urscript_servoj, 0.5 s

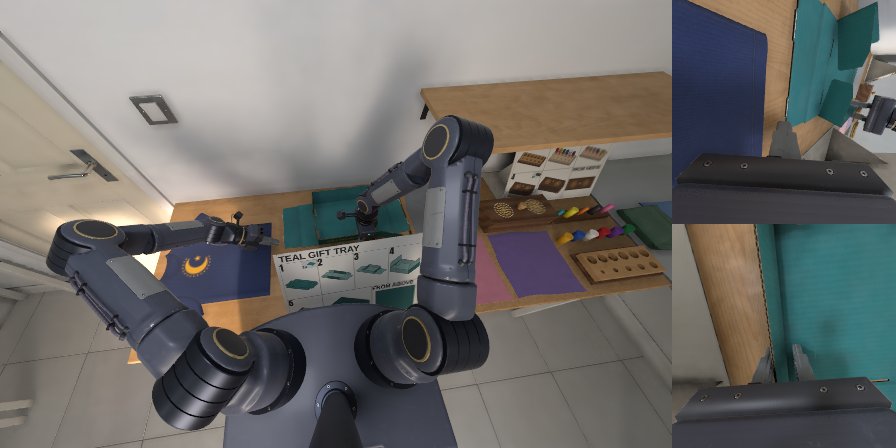R joints 1 57 -1 102 -39 25 -56, 457 -160 30, 0 7 -100, 100 2 0, 25. L joints 41 68 23 87 8 41 -35, 476 165 23, 2 -77 -64, 1 -64 77, 0. Torso joints 589. Base. Head -8 58. Camera 42 -9 809, 52 -7 -85, -14 -99 0
servoj([0.0236, 0.9991, -0.0103, 1.7824, -0.6862, 0.4392, -0.9801]) # right
rq_move(197) # right
servoj([0.7114, 1.1913, 0.4032, 1.5178, 0.1322, 0.7170, -0.6035]) # left
rq_move(255) # left
set_torso([0.589])
set_base([0.000, 0.000, 0.0000])
set_head([-0.1380, 1.0109])

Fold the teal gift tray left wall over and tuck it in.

servoj([0.0222, 0.9842, -0.0045, 1.7879, -0.6815, 0.4513, -0.9813]) # right
rq_move(255) # right
set_head([-0.1397, 1.0111])
